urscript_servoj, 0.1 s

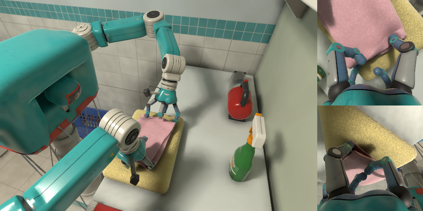R joints 73 46 -56 104 90 -86 -96, 444 -109 68, -2 26 -96, -97 23 9, 120, tips 0 -55 124, -6 0 96, 0 79 120, -19 0 91. L joints 93 50 -87 96 -64 58 -121, 468 82 70, -6 -42 -90, -100 -2 8, 90, tips 0 59 123, 19 0 91, 0 -45 123, -20 0 90. Torso joints 395. Camera 609 -388 568, -23 72 -66, 95 31 0
servoj([1.2672, 0.8024, -0.9831, 1.8168, 1.5784, -1.5095, -1.6688]) # right
rq_move(12) # right
set_thumb([0.000, -0.055, 0.124]) # right
set_index([-0.006, 0.000, 0.096]) # right
set_middle([0.000, 0.079, 0.120]) # right
set_ring([-0.019, 0.000, 0.091]) # right
servoj([1.6278, 0.8808, -1.5196, 1.6820, -1.1257, 1.0120, -2.1099]) # left
rq_move(73) # left
set_thumb([0.000, 0.059, 0.123]) # left
set_index([0.019, 0.000, 0.091]) # left
set_middle([0.000, -0.045, 0.123]) # left
set_ring([-0.020, 0.000, 0.090]) # left
set_torso([0.395])

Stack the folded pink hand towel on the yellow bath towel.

servoj([1.2627, 0.8006, -0.9780, 1.7849, 1.6117, -1.5235, -1.7296]) # right
rq_move(4) # right
set_thumb([0.000, -0.059, 0.124]) # right
set_index([-0.012, 0.000, 0.092]) # right
set_middle([0.000, 0.078, 0.121]) # right
servoj([1.6280, 0.8792, -1.5207, 1.6812, -1.1285, 1.0098, -2.1084]) # left
rq_move(74) # left
set_thumb([0.000, 0.058, 0.123]) # left
set_index([0.019, 0.000, 0.092]) # left
